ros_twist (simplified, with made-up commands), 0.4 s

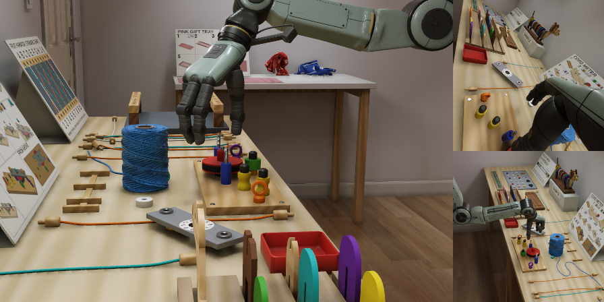R 615 150 122, 1 1 -100, 60 80 1, 92, tips 19 0 149, 31 112 150, 8 111 150, -13 49 79. Camera 514 1228 318, 7 -97 -21, -100 -8 1

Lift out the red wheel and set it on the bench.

twist: {linear: {x: -0.008, y: -0.142, z: 0.004}, angular: {x: -0.01, y: 0.00, z: 0.10}}
gripper: {position: 0.092}
thumb: {thumb_x: 0.000, thumb_y: 0.000, thumb_z: 0.000}
index: {index_x: 0.000, index_y: 0.000, index_z: 0.000}
middle: {middle_x: 0.000, middle_y: 0.000, middle_z: 0.000}
ring: {ring_x: 0.000, ring_y: 0.000, ring_z: 0.000}
